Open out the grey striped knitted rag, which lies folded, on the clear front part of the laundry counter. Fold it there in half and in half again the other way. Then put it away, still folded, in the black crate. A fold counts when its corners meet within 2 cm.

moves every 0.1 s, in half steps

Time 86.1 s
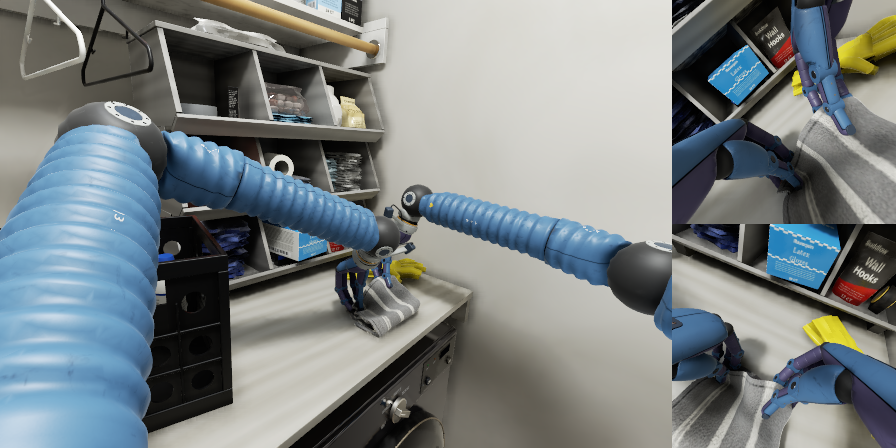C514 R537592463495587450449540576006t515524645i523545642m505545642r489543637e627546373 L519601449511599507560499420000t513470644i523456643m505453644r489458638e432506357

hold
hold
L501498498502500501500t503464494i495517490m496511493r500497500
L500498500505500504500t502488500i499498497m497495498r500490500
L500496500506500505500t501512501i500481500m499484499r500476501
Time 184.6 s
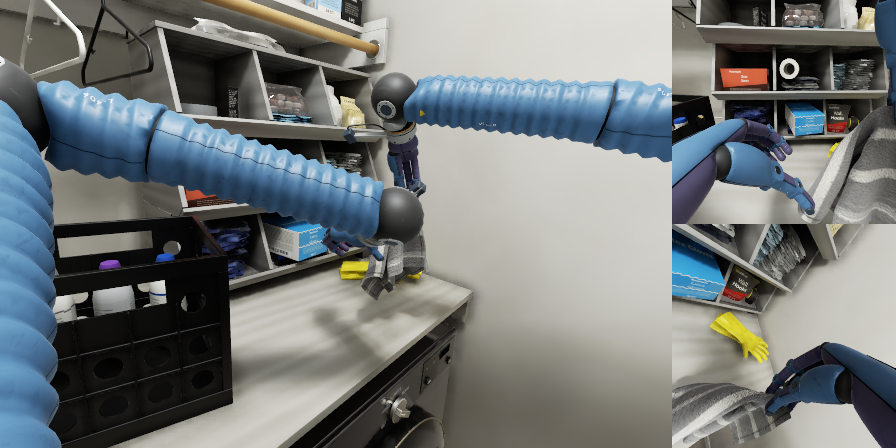C514 R540532443520598494529500596001t512529645i524545643m504546643r489542638e628493356 L517557425526569568586516451062t515497644i523420642m506420642r490420638e411496339

hold
hold
hold
hold
hold
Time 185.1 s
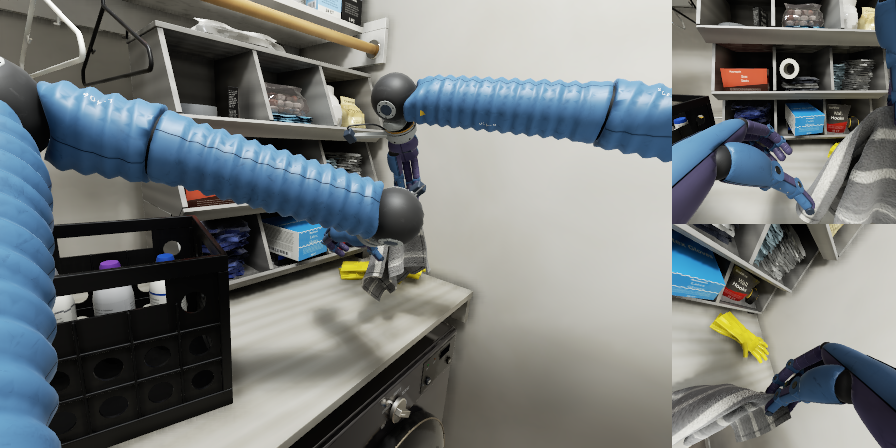C514 R540532443520598494529500596001t512529645i524545643m504546643r489542638e628493356 L517557425526569568586516451062t515497644i523420642m506420642r490420638e411496339

hold
hold
hold
hold
hold
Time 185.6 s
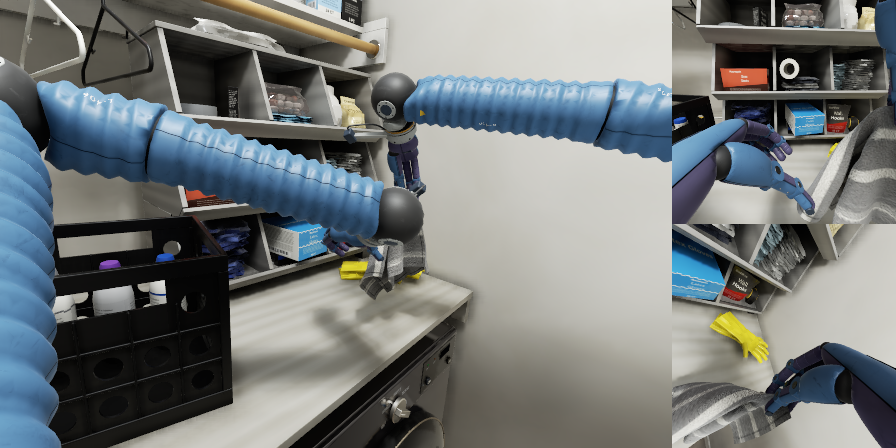C514 R540532443520598494529500596001t512529645i524545643m504546643r489542638e628493356 L517557425526569568586516451062t515497644i523420642m506420642r490420638e411496339

hold
hold
hold
hold
hold
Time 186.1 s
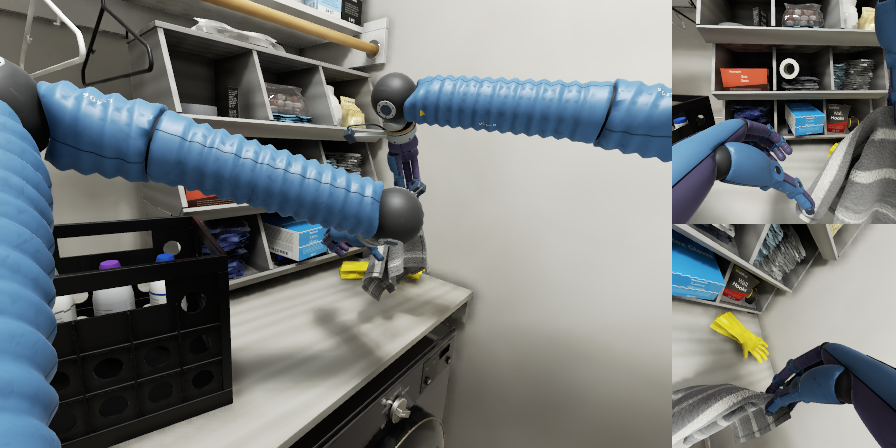C514 R540532443520598494529500596001t512529645i524545643m504546643r489542638e628493356 L517557425526569568586516451062t515497644i523420642m506420642r490420638e411496339

hold
hold
hold
hold
hold
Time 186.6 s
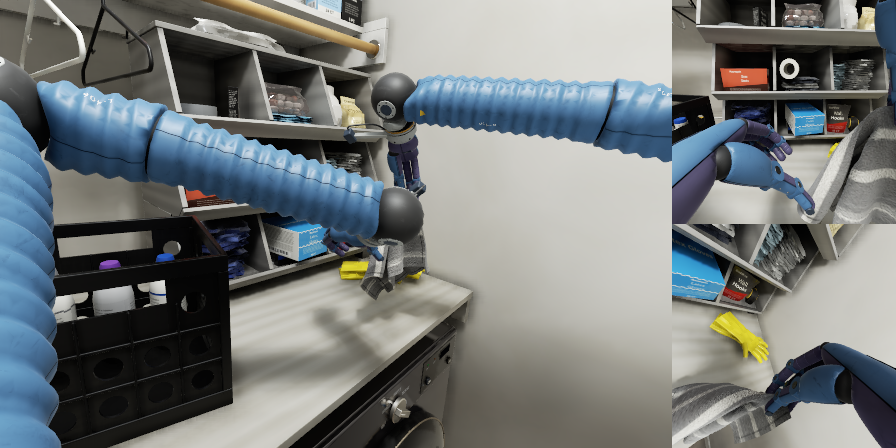C514 R540532443520598494529500596001t512529645i524545643m504546643r489542638e628493356 L517557425526569568586516451062t515497644i523420642m506420642r490420638e411496339

hold
hold
hold
Lt500501499i500501500
R505496497500504500500 L504498495t500498500i500504500m500504500r500504500
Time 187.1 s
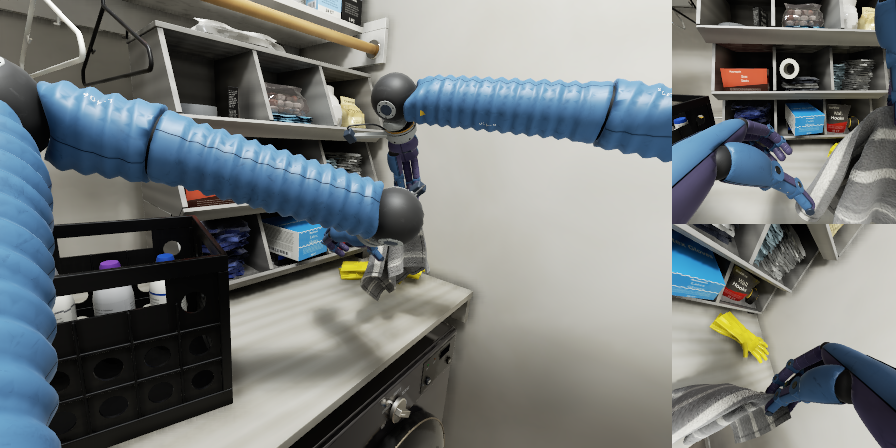C514 R540532443520598494529500596001t512529645i524545643m504546643r489542638e628493356 L517557425526569568586516451063t515498643i523421642m506420642r490420638e411496339

R508496496500508500500 L507500495501500498500t500496500
R509496495499514502500 L511502496504502498500t500496501m500501500e500518513
R514496493499520502500 L514502496504502498500t500488502i500507498m500503499e496530517
R515496494500522500500 L514504496505502497500t500499500i500501499m500501500e496536520
R515496494501522498500 L514504496i500498500e498534519
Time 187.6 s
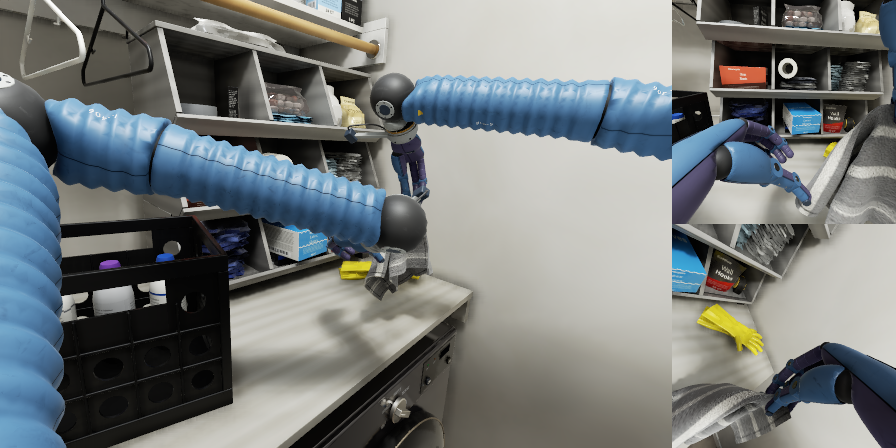C514 R543532443518598491543500590001t512529645i524544643m504546643r489542638e626493356 L519558424529566569585515450049t515490644i523427641m506425642r490423638e411501342

R514494493500522500500 L512504495505502497500i500496501m500499501
R514496493500522500500 L514504493504502495500
R514496493500520500500 L512502495504502495500
R512496495500516500500 L511502496
R509496495498510499500 L508502496503500500500
